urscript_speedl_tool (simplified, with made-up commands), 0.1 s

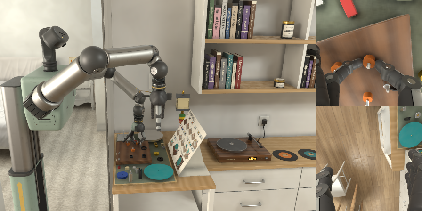R 8 501 1278, 0 100 0, -3 0 100, 126, tips 0 -75 145, 23 74 147, 0 74 147, -23 74 147. L -124 895 1888, -5 100 1, 97 5 -25, 19, tips 0 18 144, 23 -88 141, 0 -18 147, -23 -91 139. Base. Camera 954, 1 32 95, 100 -2 0

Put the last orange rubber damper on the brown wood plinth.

right: speedl(in_tool([0.000, 0.000, 0.000, 0.00, 0.00, 0.00]), a=5)
right: rq_move(0)
right: set_thumb([0.000, 0.000, 0.000])
right: set_index([0.000, 0.000, 0.000])
right: set_middle([0.000, 0.000, 0.000])
right: set_ring([0.000, 0.000, 0.000])
left: speedl(in_tool([0.000, 0.000, 0.000, 0.00, 0.00, 0.00]), a=5)
left: rq_move(198)
left: set_thumb([0.000, 0.012, -0.001])
left: set_index([0.000, 0.000, 0.000])
left: set_middle([0.000, -0.012, 0.000])
left: set_ring([0.000, 0.000, 0.000])
set_base([0.000, 0.000, 0.00])
